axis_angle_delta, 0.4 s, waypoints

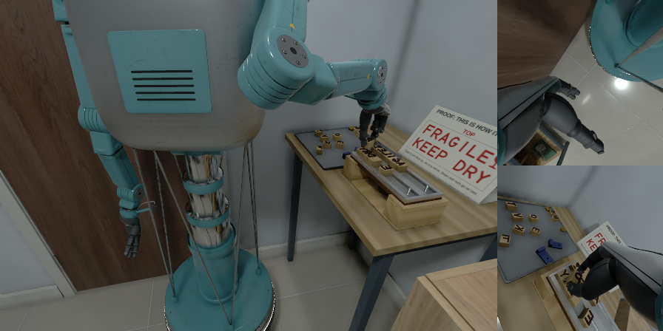R 36 -480 939, 0 1 -100, 63 -78 -1, 13, tips 15 27 124, 15 65 125, 7 45 63. L -74 279 542, -82 -3 -57, -54 -29 79, 96, tips 15 12 123, 21 -106 124, 4 -106 125. Base. Camera -648 -204 1268, 85 8 -52, 8 -100 -3

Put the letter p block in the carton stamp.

right position: -4.3 -1.7 -0.1; rotation: -0.02 0.03 -1.00 16.7; gripper: 0.0; thumb: 0.1 1.2 -0.3; index: 0.2 -1.1 -0.3; middle: 0.0 0.0 0.0
left position: 0.0 0.0 0.0; thumb: 0.0 0.0 0.0
